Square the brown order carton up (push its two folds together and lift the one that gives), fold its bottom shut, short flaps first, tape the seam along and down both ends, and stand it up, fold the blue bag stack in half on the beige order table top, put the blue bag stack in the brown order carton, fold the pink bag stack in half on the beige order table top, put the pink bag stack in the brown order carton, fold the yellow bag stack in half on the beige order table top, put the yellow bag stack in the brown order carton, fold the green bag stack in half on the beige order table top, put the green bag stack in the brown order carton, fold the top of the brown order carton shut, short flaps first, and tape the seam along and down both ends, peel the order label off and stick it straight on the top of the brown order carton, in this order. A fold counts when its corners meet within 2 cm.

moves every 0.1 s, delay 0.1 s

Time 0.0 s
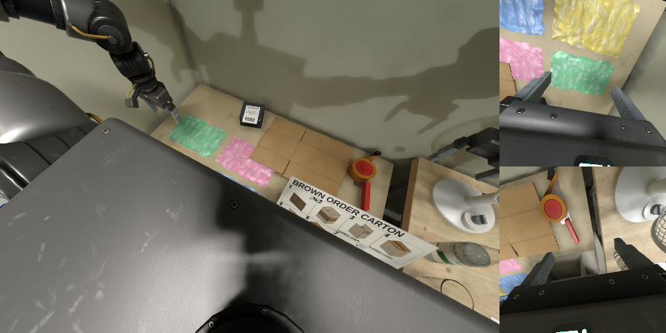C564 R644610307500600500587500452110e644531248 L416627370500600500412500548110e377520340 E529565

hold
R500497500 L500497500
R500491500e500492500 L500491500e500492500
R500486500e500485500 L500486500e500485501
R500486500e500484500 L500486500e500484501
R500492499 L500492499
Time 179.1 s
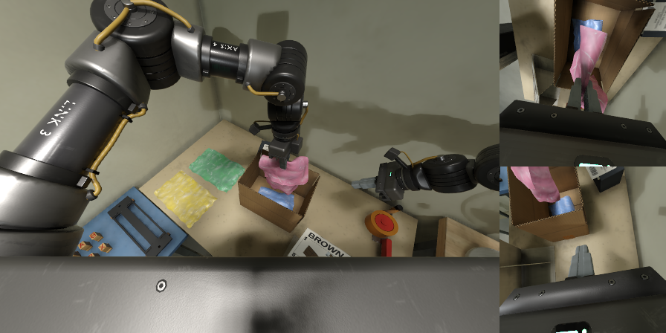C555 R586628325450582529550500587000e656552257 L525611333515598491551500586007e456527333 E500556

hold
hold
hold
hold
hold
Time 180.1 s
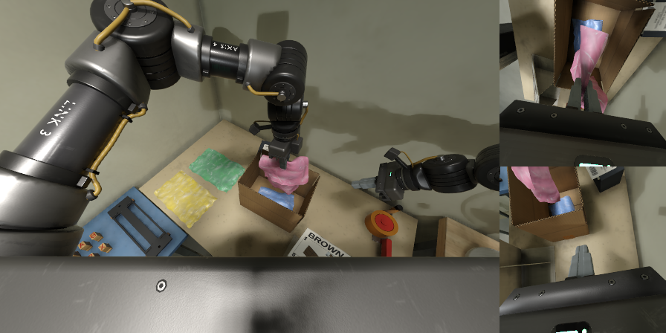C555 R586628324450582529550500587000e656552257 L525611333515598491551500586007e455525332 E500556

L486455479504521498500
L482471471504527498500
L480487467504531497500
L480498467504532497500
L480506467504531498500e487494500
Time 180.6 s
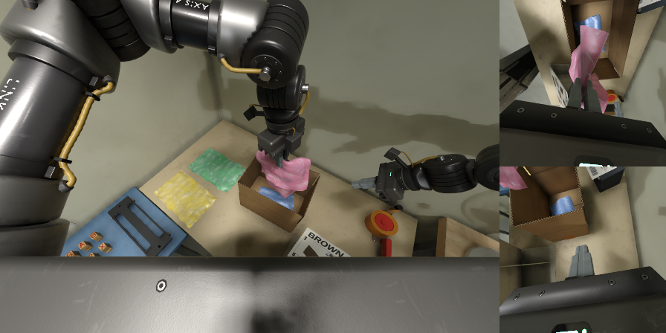C555 R587628325450582529550500587000e656552257 L517595320515598491582492557007e446513331 E500556

L480509466504531498500e491495499
L481514465504531498500
L481520465504531497500
L482531466503530497500
L482540468503529498500
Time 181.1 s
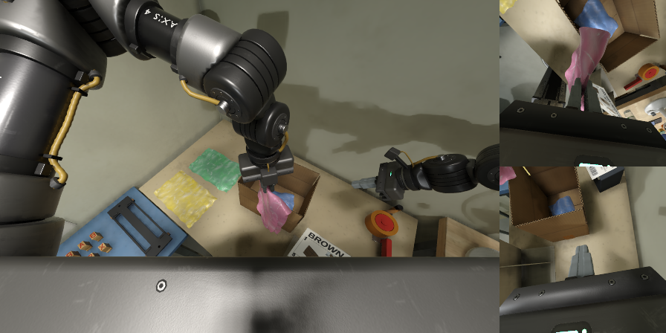C555 R586628325450582529550500587000e656552257 L508603303515598491599485505007e444516332 E500556

L485548472503526498500
L488552475503523498500
L489554476503521498500
L489554476503520498500e519550504
L488553477503520498500e517550501
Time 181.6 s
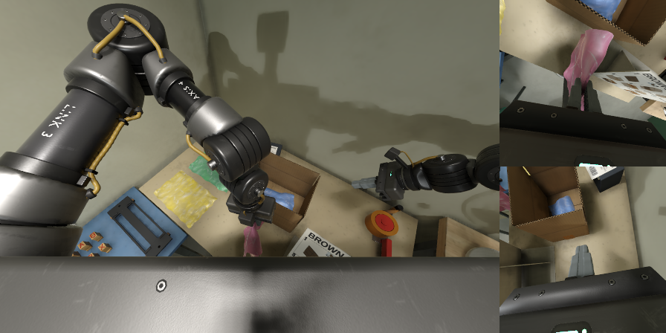C555 R586628324450582529550500587000e656552257 L501629288514598490591483462007e453539335 E500556

L488553480503519499500
L487551491503513500500
L485548504
L478543515502500502500
L470539521502499502500
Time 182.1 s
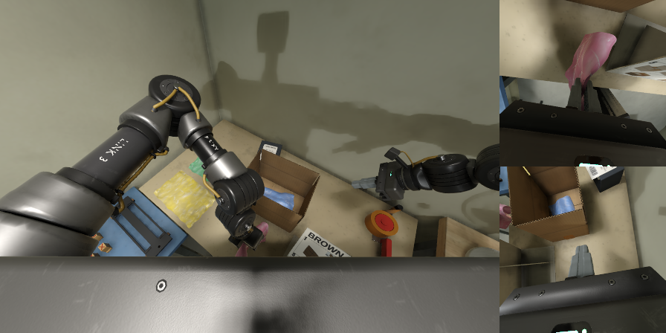C555 R586628325450582529550500587000e656552257 L494655284513599491580484442007e450564336 E500556

L465533525502500503500
L463530526502500503500
L464529526503500503500
L465531525503500504500e458521494
L466533525504500505500e463524491
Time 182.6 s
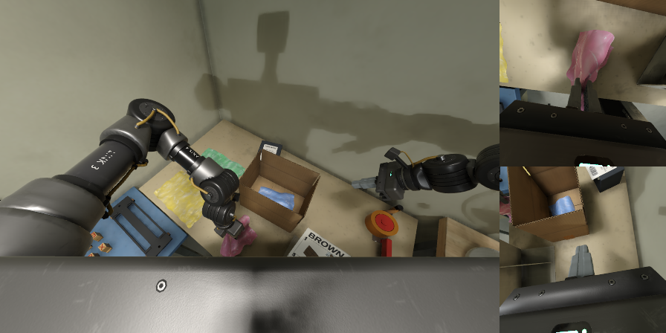C555 R587628324450582529550500587000e656552257 L477672296508600495581491442007e428575335 E500556

L467534524504500505500e465526488
L468532523504500504500e465525486
L470527521503500503500
L472522519
L476517517501500501540e475507491
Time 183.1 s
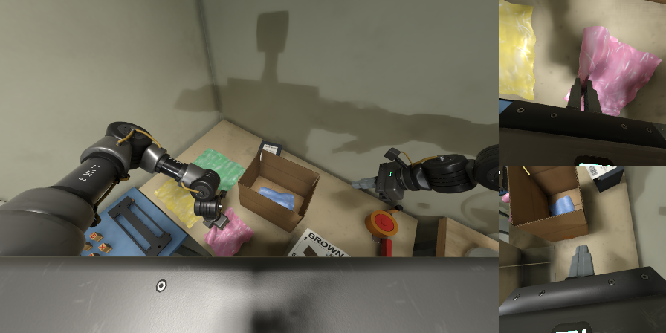C555 R587628324450582529550500587000e656552257 L460688308500600500581500442007e411585328 E500556

L485509511500500500540e483505493
L494504504500500500540e492503496
L500501501500500500540
L501500500501500500536
L501500500
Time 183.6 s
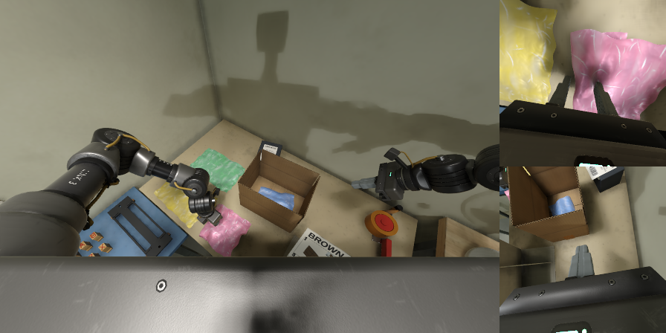C555 R587628325450582529550500587000e656552257 L455692312500600500581500442058e406586327 E500556

hold
hold
L500497500
L500483499
L501467499
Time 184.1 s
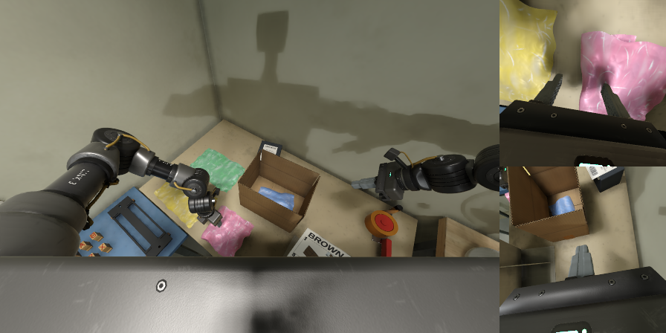C555 R587628324450582529550500587000e656552257 L455689312500600501581500442072e406585327 E500556

L503458498
L504460497
L503474497
hold
hold
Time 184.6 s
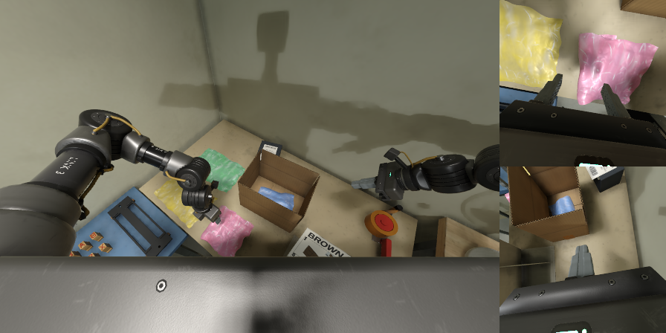C555 R586628325450582529550500587000e656552257 L456674311500600501581500442072e406575331 E500556

hold
L516501490499499500478
L533502479499498500500
L543502473499497501500e556512507
L544502473500497501500e558511504
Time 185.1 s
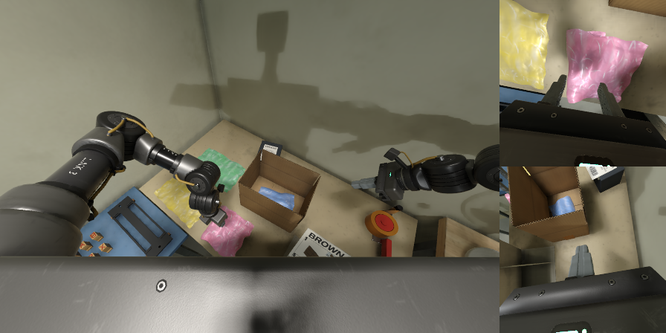C555 R587628325450582529550500587000e657552257 L467675304500600500583500444050e420578333 E500556

L542502473500497500500e556512499
L540504474500497500500
L535512477
L529522480500499500500
L517534488500499500500
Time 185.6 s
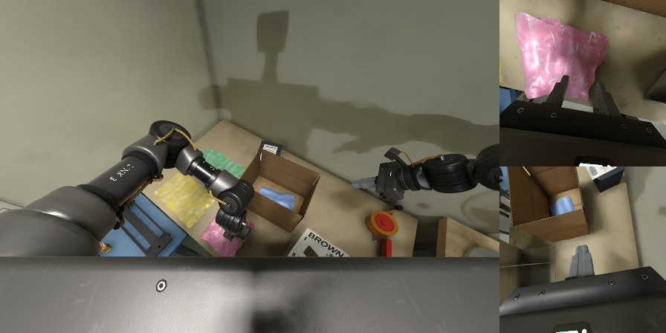C555 R587628325450582529550500587000e656552257 L486680292499600500585500447050e445587330 E500556

L506541495
L499535500
L498523500
L499510500500500499500
hold
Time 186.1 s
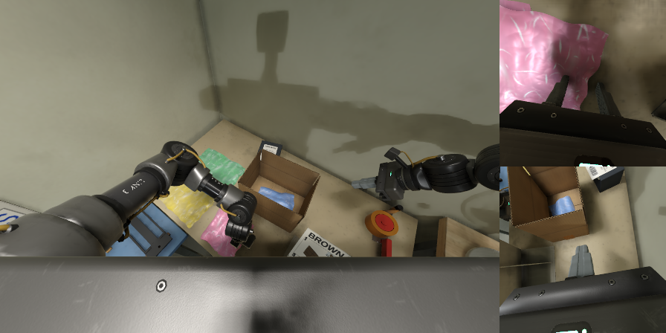C555 R587628324450582529550500587000e657552257 L488694291499600500585500448050e444597324 E500556

L500501500
L500501500500500500460
L499501500500500500460
L500501500500500499460
L500501500499500499490
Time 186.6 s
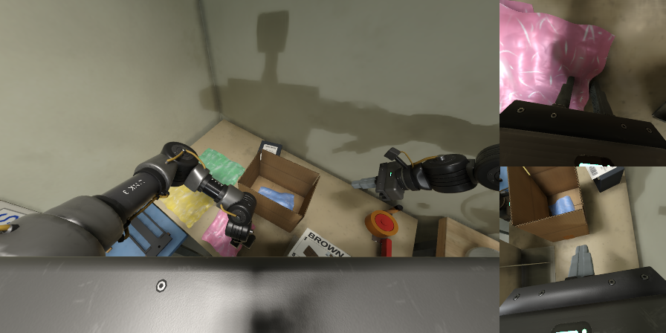C555 R587628325450582529550500587000e656552257 L488694291500600500585500448018e444597324 E500556

L500501499499500500491
L499501500500500500495
hold
hold
hold
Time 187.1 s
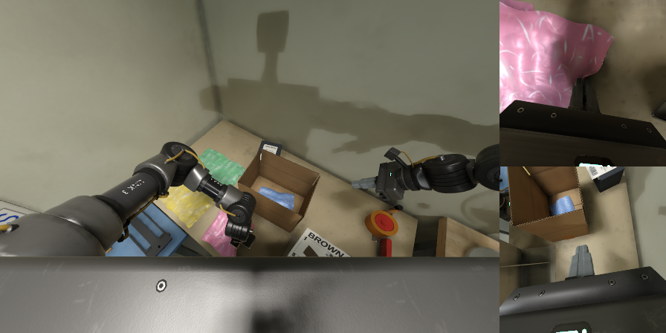C555 R586628325450582529550500587000e656552257 L488694291500600500585500448003e444597324 E500556

hold
L499499500
L498488501
L497475502
L495466504
L492463506e499470515
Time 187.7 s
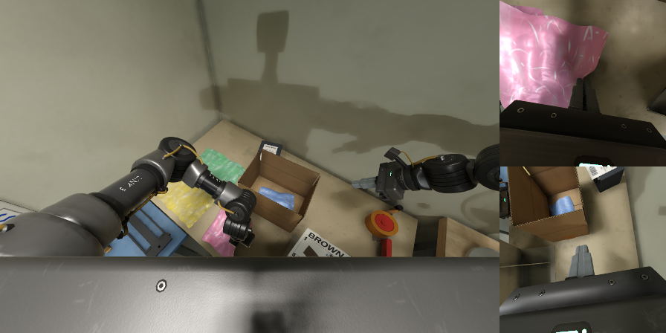C555 R586628325450582529550500587000e656552257 L487685291500600500585500448003e443592327 E500556

L487460511
L482458515
L480456517e484453517
L480456517e486445516
L480456517e482446513
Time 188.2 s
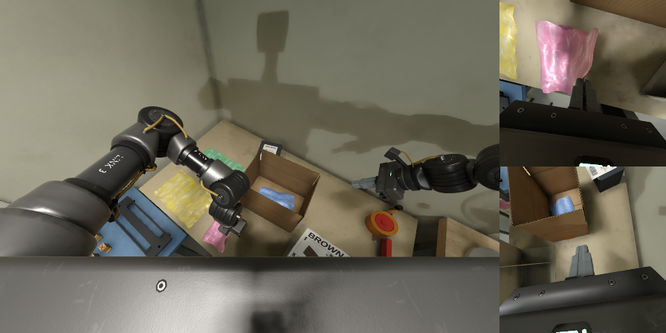C555 R587628324450582529550500587000e656552257 L479664299500600500585500448003e437570336 E500556

L480457517
L479457518499501501500
L477458520
L476459520500502500500
L476460521500503500500
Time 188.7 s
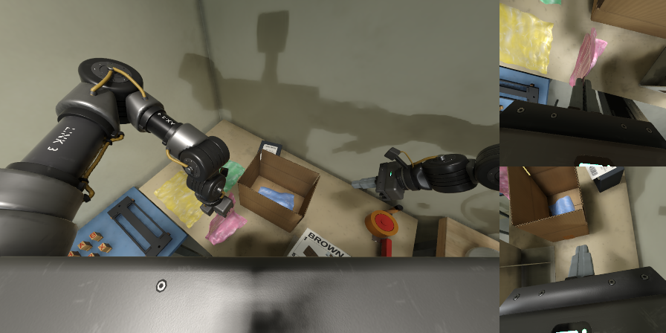C555 R586628325450582529550500587000e656552257 L467642308500600500584500447003e421546338 E500556

L475461521500503500500
L474463522500503500500
L469467523e455467482
L465475524499502500500e452476480
L460485524e451487478
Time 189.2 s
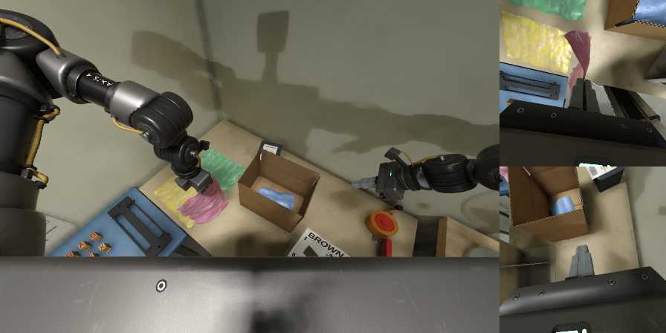C555 R586628325450582529550500587000e656552257 L452624320500600499582500443003e398529330 E500556

L456492525
L454498525
L458499523
L473500514
L490499505
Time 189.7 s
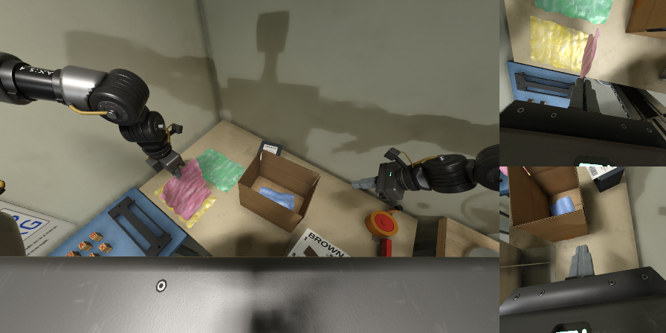C555 R587628324450582529550500587000e657552257 L433622331501600499582499442003e378530319 E500556

hold
hold
L501500500
hold
hold
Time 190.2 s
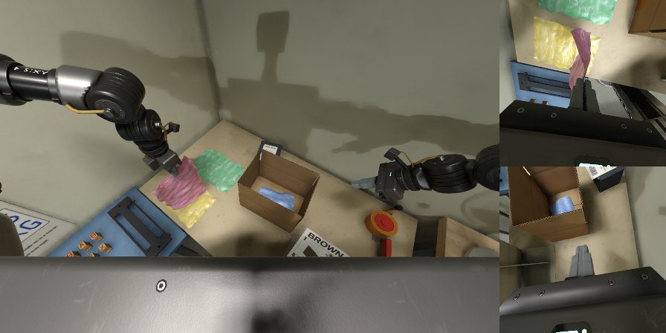C555 R586628325450582529550500587000e656552257 L432622331500600499582500442003e378529319 E500556

hold
hold
hold
hold
hold
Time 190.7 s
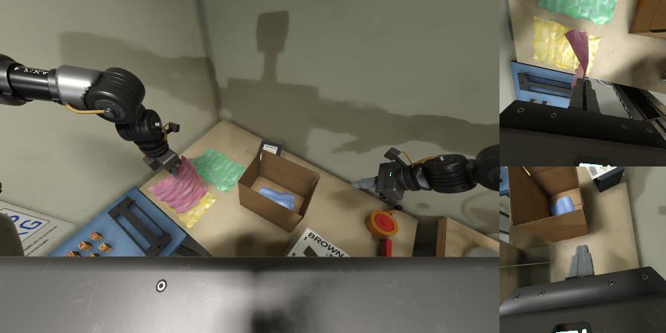C555 R586628325450582529550500587000e656552257 L432622331500600499582500442003e378529319 E500556

hold
hold
hold
hold
hold
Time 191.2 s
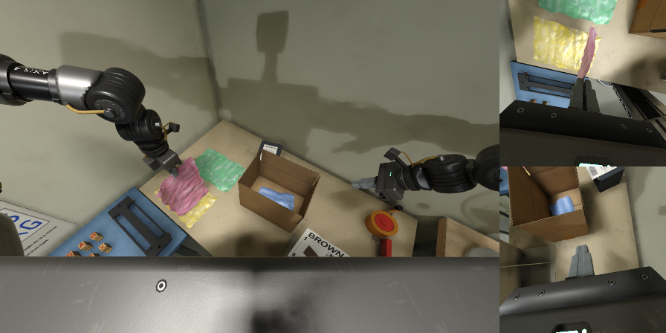C555 R586628325450582529550500587000e656552257 L432622331500600499582500442003e378529319 E500556

hold
hold
hold
hold
hold
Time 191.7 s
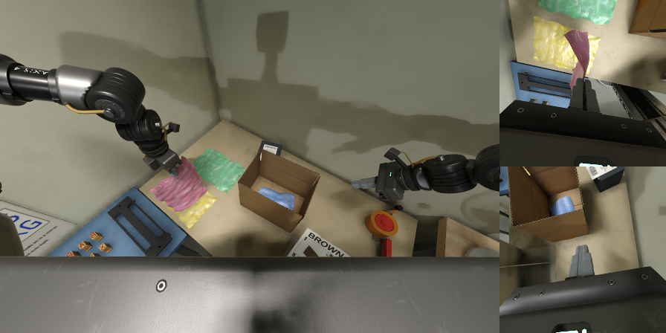C555 R587628325450582529550500587000e656552257 L432622331500600499582500442003e378529319 E500556

hold
hold
hold
hold
hold
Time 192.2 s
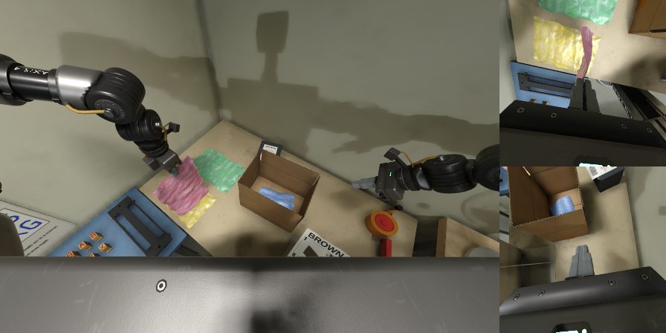C555 R587628325450582529550500587000e656552257 L432622331500600499582500442003e378529319 E500556

hold
hold
hold
hold
hold
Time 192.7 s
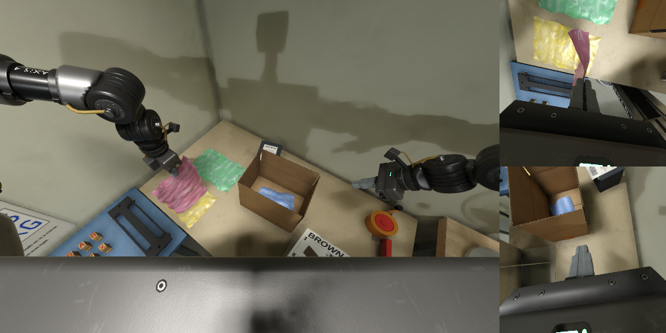C555 R587628325450582529550500587000e656552257 L432622331500600499582500442003e378529319 E500556

hold
hold
hold
hold
hold
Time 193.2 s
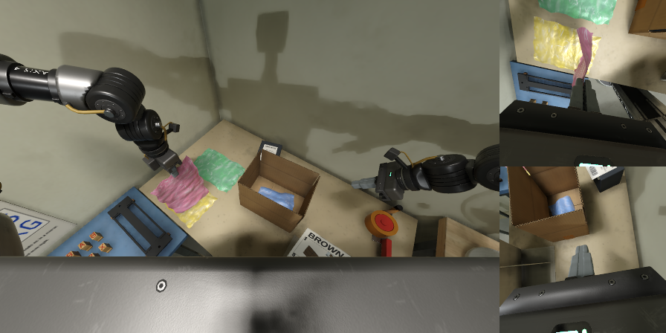C555 R587628325450582529550500587000e656552257 L432622331500600499582500442003e378529319 E500556

hold
hold
hold
hold
hold
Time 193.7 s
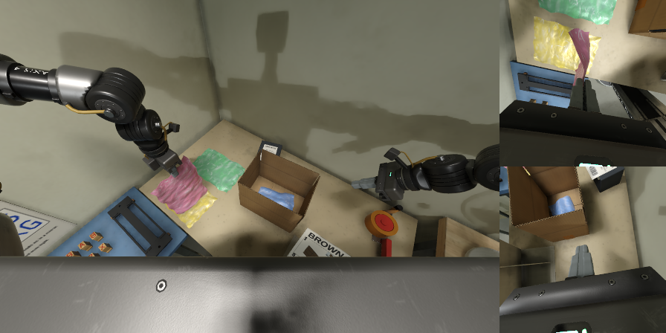C555 R587628325450582529550500587000e656552257 L432622331500600499582500442003e378529319 E500556

hold
hold
hold
hold
hold
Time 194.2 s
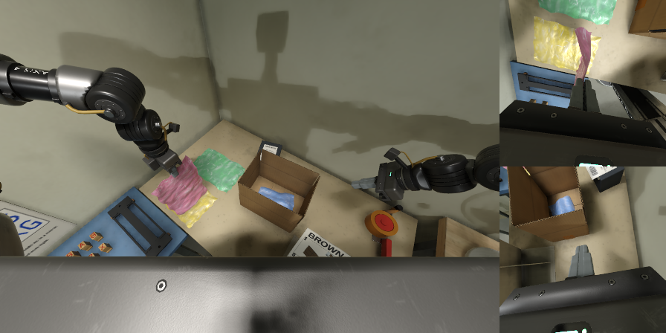C555 R587628325450582529550500587000e656552257 L432622331500600499582500442003e378529319 E500556

hold
hold
hold
hold
hold
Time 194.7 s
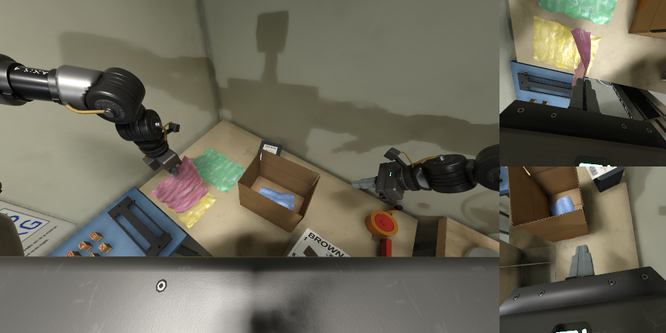C555 R587628325450582529550500587000e656552257 L432622331500600499582500442003e378529319 E500556

hold
L513510490
L527519480501501500500
L535524474
L535524475e538518523
L533526475e539519522
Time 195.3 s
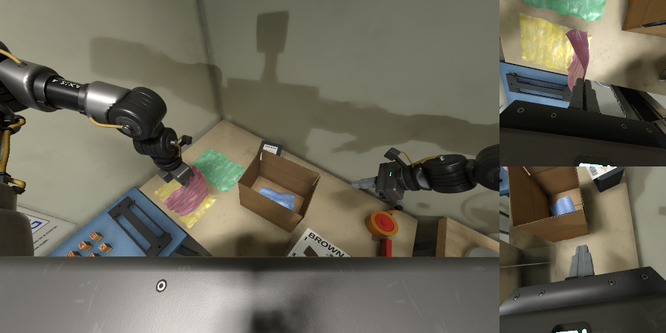C555 R586628325450582529550500587000e656552257 L444631322500600500581500442003e390536328 E500556

L532528475
L530529477499500498500
L529532478
L528533478499500498500
L529533478499501498500
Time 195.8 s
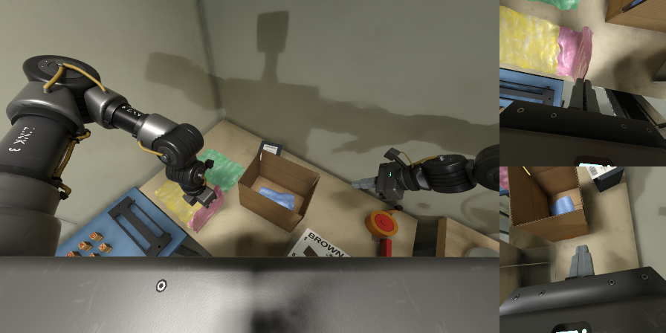C555 R587628324450582529550500587000e656552257 L460647310501600499581498442003e411552336 E500556

L529533479
L529533479499500498500
L529533479
L529532479499500498500e532535495
L529532479499500498500e531533493
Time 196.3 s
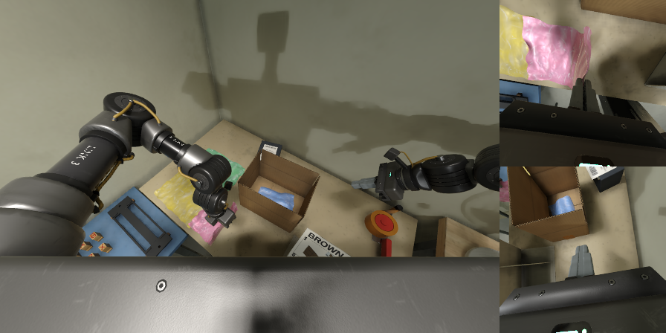C555 R587628325450582529550500587000e656552257 L475664300504600497581495442003e428571336 E500556

L528531479499500498500e528532491
L526527481499500498500
L524525482499500498500
L523522483499500498500
L524523482499500498500
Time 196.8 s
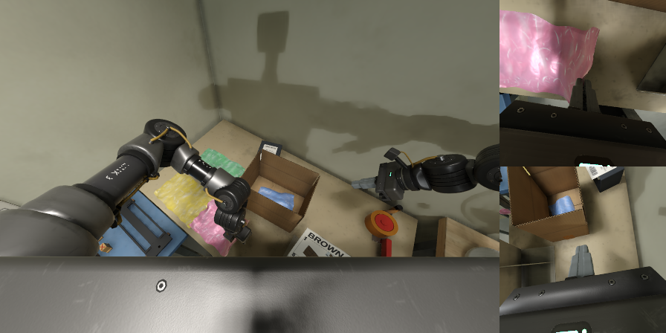C555 R586628325450582529550500587000e656552257 L489678290507600495581492442003e441586330 E500556

L524522482499500498500
L524522482
L524522482500500498500
L522521484499500498540
L514513490499500498540
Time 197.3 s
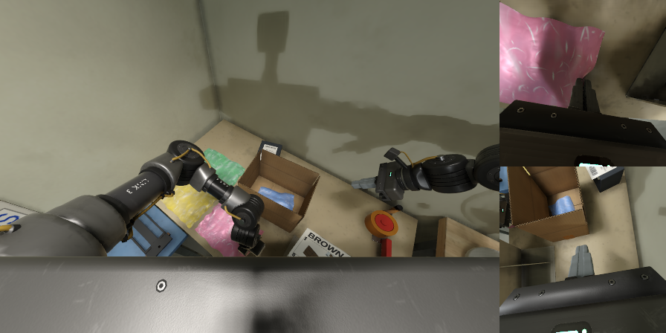C555 R586628325450582529550500587000e656552257 L501690281509599493581489442003e450598323 E500556

L506504496500500499540
L500500500500500500535
L499500500500500500500
hold
L499497500500500500528
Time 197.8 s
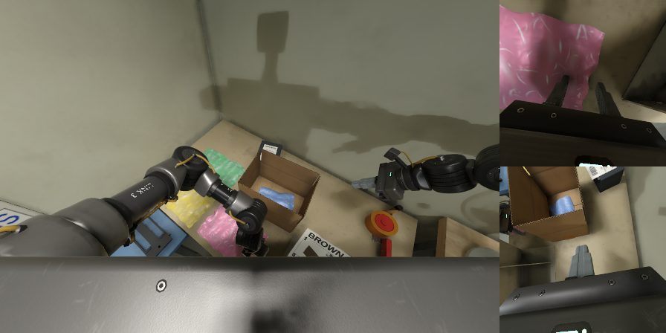C555 R587628325450582529550500587000e656552257 L502691280510599493581488442050e452599322 E500556

L497481502
L493466505501500500500
L481467514502500502500
L468478523502500504500e483473517
L461484528503500505500
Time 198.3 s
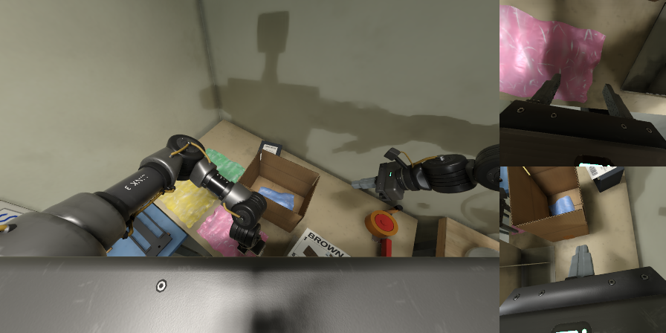C555 R586628325450582529550500587000e656552257 L495679285507600495581491442078e448589328 E500556

L459486530503500505500
L459487529503500505500
L462488527503500504500
L476492516
L491497507
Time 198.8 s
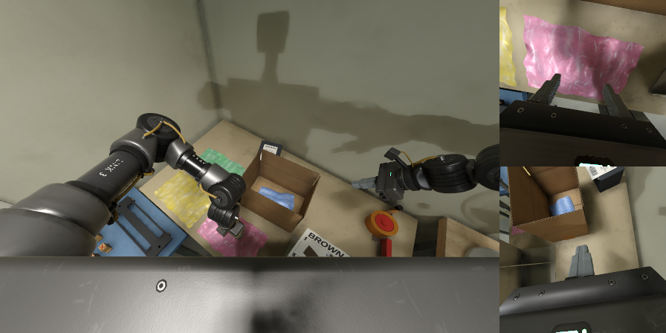C555 R587628325450582529550500587000e656552257 L477673298501600500581499442078e433579333 E500556

L500500501500500501500
L501500500
hold
L500502499
L500511498
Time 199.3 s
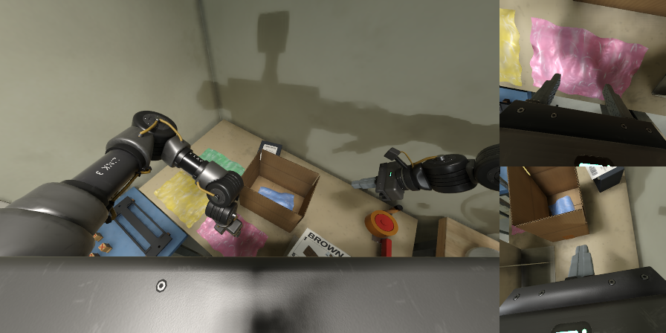C555 R586628325450582529550500587000e656552257 L477673299500600500581500442078e433579333 E500556

L501521497
L502527497
L502528497
L502531498
L500532499
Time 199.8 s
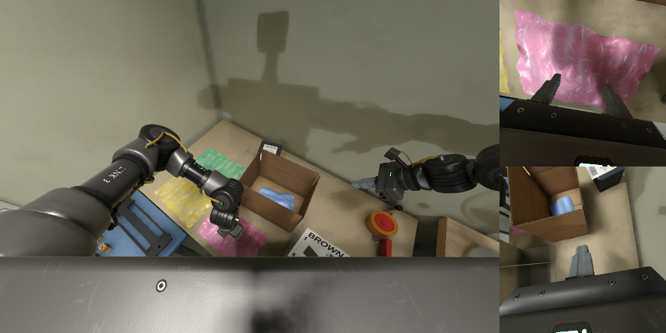C555 R586628325450582529550500587000e656552257 L478686297500600500581500442078e433589329 E500556

L500527500e498516492
L500518500e499509495
L500509500
hold
L500502500500500500490
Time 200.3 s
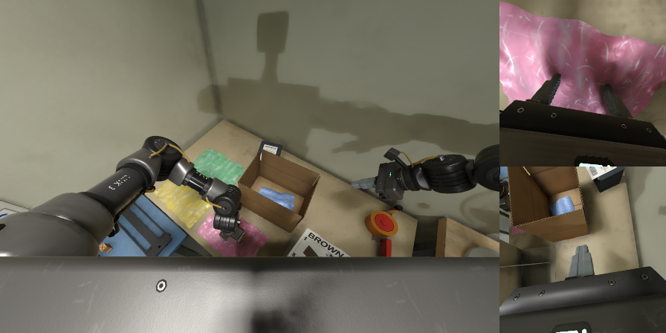C555 R586628325450582529550500587000e656552257 L478694297500600500581500442078e432594327 E500556

L500502500500500500490
L499502500500500500490
L499502500500500500490
L499502500500500500490
L500502500500500500490
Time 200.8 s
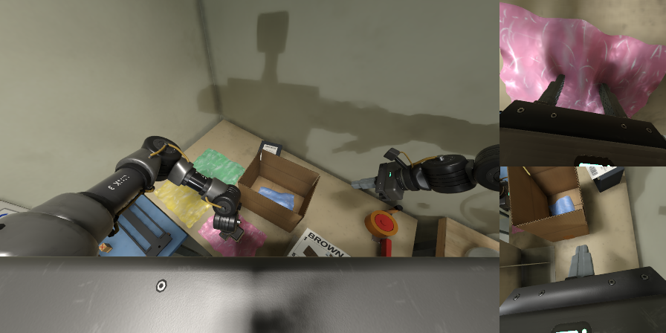C555 R586628325450582529550500587000e656552257 L478694297500600500581500442058e432594327 E500556

L499502500500500500490
L499502500500500501490
L499502500500500501490
L500502500500500500490
L499502500500500500490
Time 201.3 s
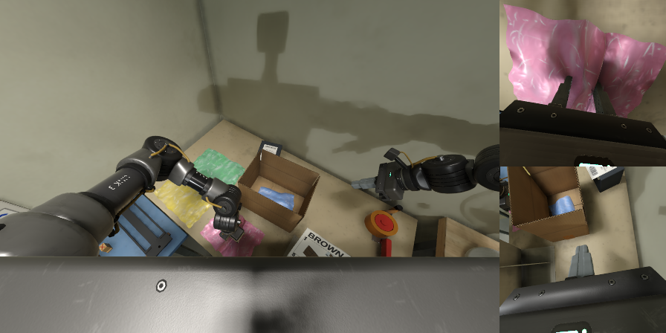C555 R586628325450582529550500587000e656552257 L478694297500600500581500442035e432594327 E500556

L499502500500500500490
L499502500500500500490
L499502500500500500490
L499502500500500500490
L499502500500500500492
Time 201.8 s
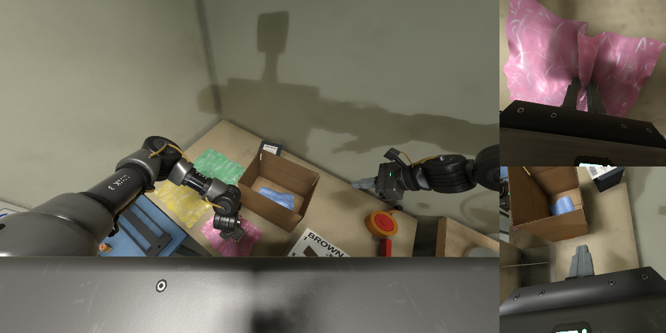C555 R586628325450582529550500587000e656552257 L478694297500600500581500442013e432594327 E500556

L499503500500500500493
L499503500500500500494
L498500500500500501495
L498489500500500501495
L498475501500500500495
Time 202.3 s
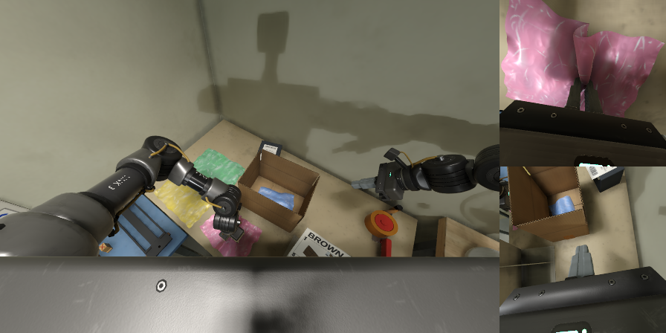C555 R587628325450582529550500587000e656552257 L478693297500600500581501442007e433593327 E500556

L496466503
L494464505
L489463508
L484464511
L480464514e481464511
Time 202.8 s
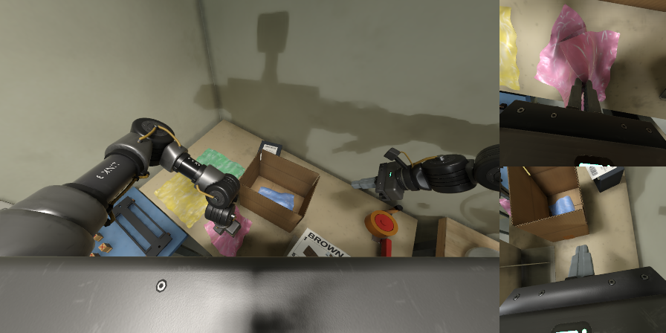C555 R586628325450582529550500587000e656552257 L473674301500600501581500442006e428579333 E500556

L479465515
L479464515
L481467513
L487479509
hold
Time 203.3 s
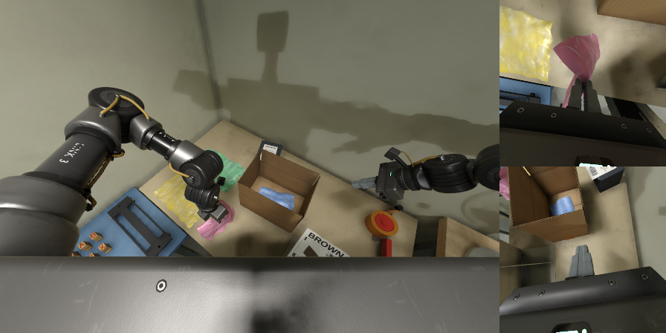C555 R587628325450582529550500587000e656552257 L464658307500600501581500442006e417563336 E500556

hold
hold
hold
hold
hold
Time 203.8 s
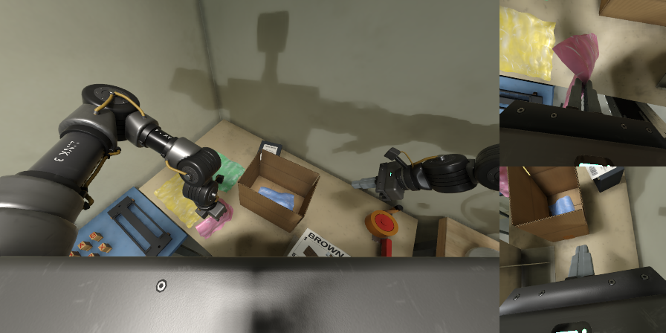C555 R586628324450582529550500587000e656552257 L463658307500600500581500442006e417562336 E500556

hold
hold
hold
hold
hold
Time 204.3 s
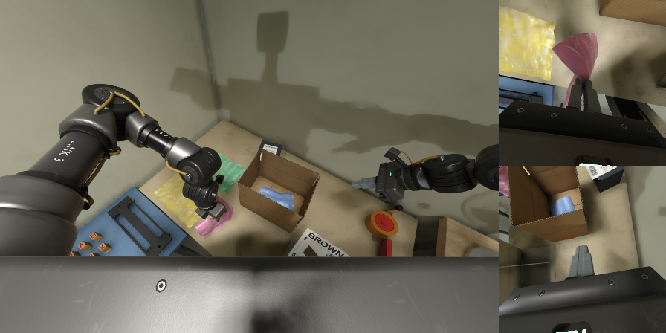C555 R586628324450582529550500587000e656552257 L463658307500600500581500442006e417563336 E500556

hold
hold
hold
hold
hold
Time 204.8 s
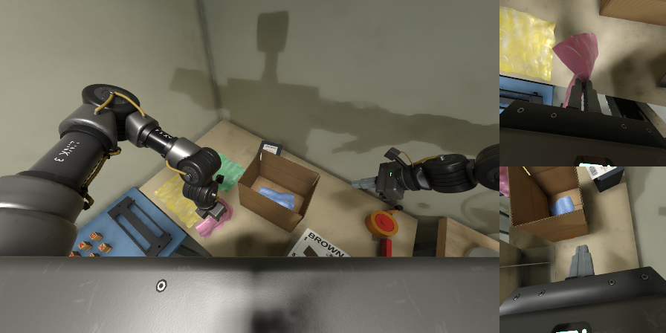C555 R586628325450582529550500587000e656552257 L464658307500600500581500442006e417563336 E500556

hold
hold
hold
hold
hold
